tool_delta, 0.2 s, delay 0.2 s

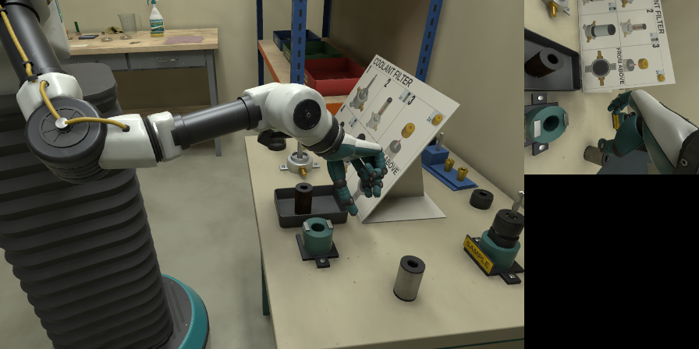R 174 365 516, 35 88 -32, 66 1 75, 56, tips 15 11 124, 24 82 126, 7 82 125, -10 40 65, -22 39 58. Base. Camera 491, -1 52 86, 100 2 0

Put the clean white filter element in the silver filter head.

R420467554504499509499t500500500i500501500m500501500r500500500l501500501 B500500500
